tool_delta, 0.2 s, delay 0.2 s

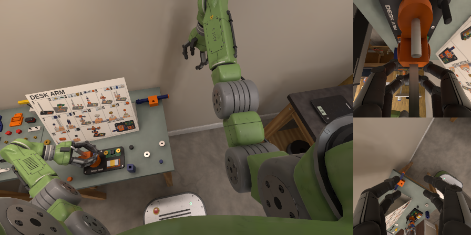R 81 522 580, -11 99 12, 67 16 -72, 49, tips 19 -33 146, 18 32 147, -18 33 147, -18 -34 147. L -360 741 230, 78 60 15, -18 -1 98, 20, tips 18 18 146, 18 -18 147, -18 -6 143, -18 8 143. Base. Camera 857, 0 87 49, 100 0 0

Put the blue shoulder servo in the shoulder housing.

R499502499500500500501i500501500m500500499r500500500 L490499490502499498514t500509500i500491500m500486502r500513502 B500500500
